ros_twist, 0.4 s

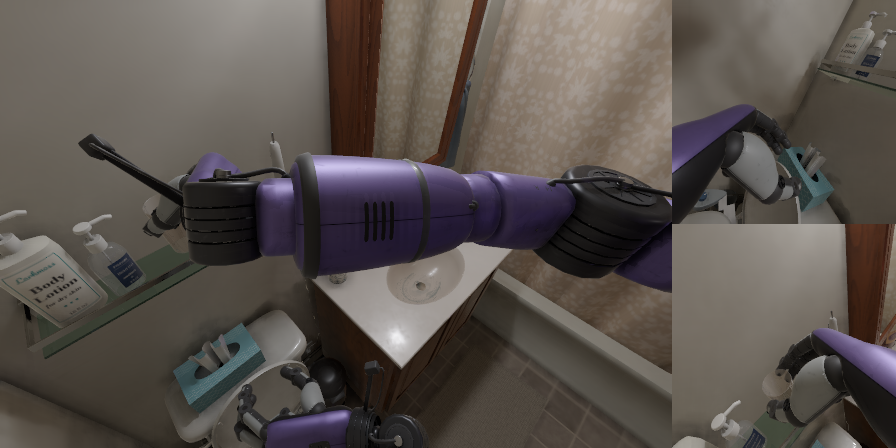R 1061 219 615, 65 47 -60, 56 -83 -4, 57, tips 26 36 218, 42 118 219, 10 120 219, -17 75 98, -39 74 89. L 816 232 214, 88 -4 -48, -11 -99 -11, 70, tips 27 -34 218, 42 -130 220, 11 -130 219, -17 -70 116, -37 -68 104. Camera 510 261 1003, 55 -46 -70, -66 -75 -2

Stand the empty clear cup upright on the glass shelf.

right_twist: {linear: {x: 0.028, y: 0.003, z: -0.093}, angular: {x: 0.00, y: 0.00, z: 0.00}}
right_gripper: {position: 0.042}
right_thumb: {thumb_x: 0.000, thumb_y: 0.000, thumb_z: 0.000}
right_index: {index_x: 0.000, index_y: 0.000, index_z: 0.000}
right_middle: {middle_x: 0.000, middle_y: 0.000, middle_z: 0.000}
right_ring: {ring_x: 0.000, ring_y: 0.000, ring_z: 0.000}
right_little: {little_x: 0.000, little_y: 0.000, little_z: 0.000}
left_twist: {linear: {x: 0.000, y: 0.000, z: 0.000}, angular: {x: 0.00, y: 0.00, z: 0.00}}
left_gripper: {position: 0.070}
left_thumb: {thumb_x: 0.000, thumb_y: 0.000, thumb_z: 0.000}
left_index: {index_x: 0.000, index_y: 0.000, index_z: 0.000}
left_middle: {middle_x: 0.000, middle_y: 0.000, middle_z: 0.000}
left_ring: {ring_x: 0.000, ring_y: 0.000, ring_z: 0.000}
left_little: {little_x: 0.000, little_y: 0.000, little_z: 0.000}
